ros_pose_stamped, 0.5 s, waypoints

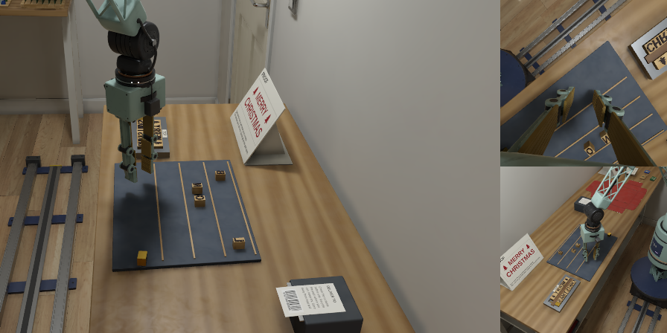R 714 70 70, 3 1 -100, 100 -9 3, 45. Base. Camera -247 -744 820, 77 40 -51, 50 -86 7
pose: {position: {x: 0.7141, y: 0.0699, z: 0.0696}, orientation: {x: 0.738, y: 0.674, z: 0.015, w: 0.006}}
gripper: {position: 0.0446}
base: {forward: 0.0000, left: 0.0000, turn_left: 0.000}

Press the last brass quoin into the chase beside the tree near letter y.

pose: {position: {x: 0.5907, y: -0.0295, z: 0.0695}, orientation: {x: 0.616, y: 0.788, z: 0.002, w: 0.001}}
base: {forward: -0.0003, left: -0.0001, turn_left: 0.000}
